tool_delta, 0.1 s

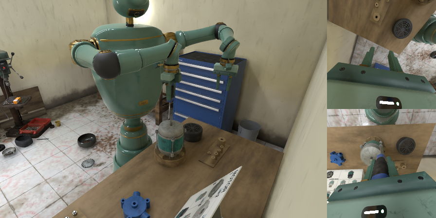R 38 365 817, 1 100 1, 46 -1 89, 29. L 313 365 932, 0 100 0, -91 0 41, 40. Base. Camera 676, 1 47 88, 100 -1 0

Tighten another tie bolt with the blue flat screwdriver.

R501497503502501559490 L500500500 B500500500
